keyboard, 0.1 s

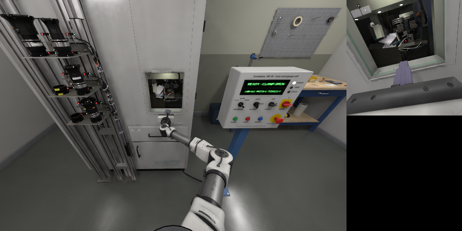R -53 485 765, -1 0 100, 100 2 1, 0. Base. Head 0 35. Camera 623, 0 57 82, 100 0 0

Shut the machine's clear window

> r8 s22 z38
